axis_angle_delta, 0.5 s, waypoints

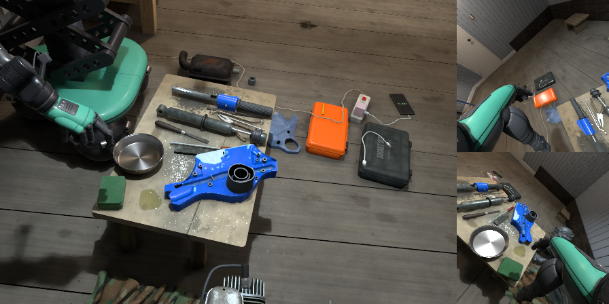R 250 -575 214, 0 1 -100, 100 4 0, 91, tips 15 -6 124, 24 98 125, 6 100 125, -10 40 66, -21 39 60. L 592 -76 426, 0 0 -100, -100 0 0, 96, tips 15 12 123, 21 -106 124, 4 -106 125, -13 -107 122, -28 -104 102. Camera 590 -1219 929, 1 68 -74, 99 8 8

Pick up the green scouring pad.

right position: 3.2 -0.1 -11.1; rotation: -0.12 -0.02 0.99 4.7; gripper: 8.9; thumb: 0.0 0.1 0.0; index: 0.0 0.0 0.0; middle: 0.1 -0.2 0.0; ring: 0.0 -0.1 0.0; little: 0.0 0.0 0.0
left position: 0.0 0.0 0.0
